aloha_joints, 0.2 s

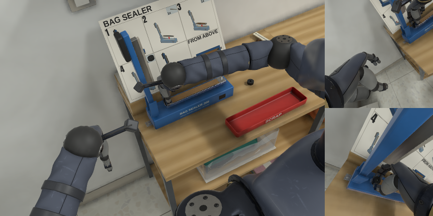R joints 87 -1 -89 79 50 -90 89, 579 97 89, 0 -1 -100, 99 -17 0, 20, tips 16 30 124, 23 65 125, 6 64 124, -10 40 62, -21 39 56. L joints 68 98 -51 136 81 -71 42, 395 358 184, 0 0 -100, -100 0 0, 70, tips 15 -4 125, 24 -89 126, 6 -89 125, -10 -40 66, -22 -39 60. Torso joints 578. Base. Camera -74 310 810, 64 -19 -74, -41 -90 -12
[1.189, 1.714, -0.889, 2.373, 1.408, -1.247, 0.734, 0.73, 0.015, -0.004, 0.125, 0.024, -0.089, 0.126, 0.006, -0.089, 0.125, -0.010, -0.040, 0.066, -0.022, -0.039, 0.060, 1.523, -0.011, -1.555, 1.379, 0.879, -1.575, 1.555, 0.21, 0.016, 0.030, 0.124, 0.023, 0.065, 0.125, 0.006, 0.064, 0.124, -0.010, 0.040, 0.062, -0.021, 0.039, 0.056, 0.578, 0.000, 0.000, 0.000]

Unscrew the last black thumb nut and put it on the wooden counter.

[1.184, 1.718, -0.897, 2.376, 1.400, -1.237, 0.737, 0.73, 0.015, -0.004, 0.125, 0.024, -0.089, 0.126, 0.006, -0.090, 0.125, -0.010, -0.040, 0.066, -0.021, -0.039, 0.060, 1.509, 0.123, -1.547, 1.491, 0.916, -1.303, 1.179, 0.05, 0.016, 0.039, 0.122, 0.024, 0.061, 0.124, 0.006, 0.061, 0.124, -0.010, 0.040, 0.059, -0.020, 0.039, 0.054, 0.581, 0.000, 0.000, 0.000]
